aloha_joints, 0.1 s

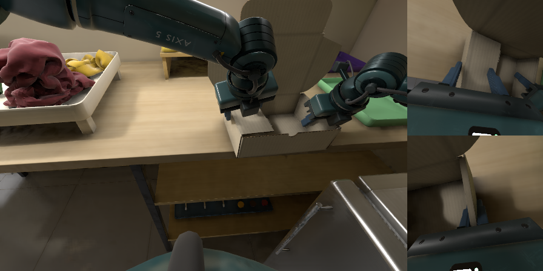R joints 97 73 -93 113 -105 69 -142, 502 -337 23, 49 3 -87, 8 -100 1, 9. L joints 126 -4 -112 90 -85 58 -79, 477 -126 85, 51 -17 -84, 5 -97 23, 59. Torso joints 254. Base. Head -4 42. Camera 112 -5 339, 74 -5 -67, -7 -100 0
[2.191, -0.073, -1.960, 1.566, -1.490, 1.007, -1.374, 0.53, 1.686, 1.280, -1.624, 1.972, -1.830, 1.201, -2.473, 0.09, 0.254, 0.000, 0.000, 0.000, -0.071, 0.732]

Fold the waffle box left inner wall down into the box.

[2.177, -0.106, -1.974, 1.543, -1.494, 1.021, -1.379, 0.51, 1.680, 1.288, -1.625, 1.975, -1.833, 1.180, -2.481, 0.04, 0.254, 0.000, 0.000, 0.000, -0.071, 0.732]
